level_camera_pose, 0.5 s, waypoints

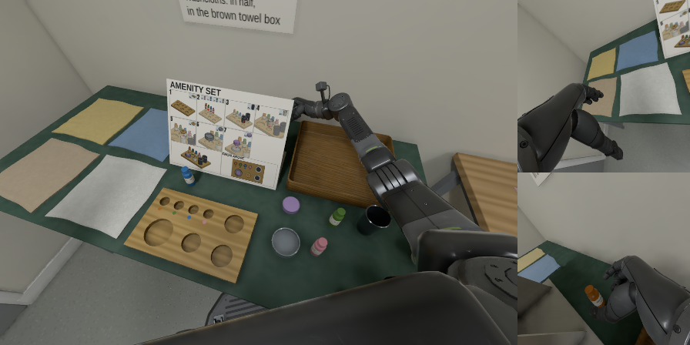R 90 480 631, -81 57 -10, -12 0 99, 37, tips 15 11 125, 15 83 125, 6 43 75, -10 40 66, -22 39 59. L -579 265 160, 0 100 0, 21 0 -98, 96, tips 15 12 123, 21 -106 124, 4 -106 125, -13 -107 122, -28 -104 102. Base. Head -12 52. Camera 594, 0 80 60, 100 0 0
R522620408419557490488500599037t500500500i500500500m500500500r500500500l500500500 L355566290500600500521500402096t500500500i500500500m500500500r500500500l500500500 B500500500 E500500

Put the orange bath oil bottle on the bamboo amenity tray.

R518622411419558491489500599038i500501500r501500500l501500500 B500500501
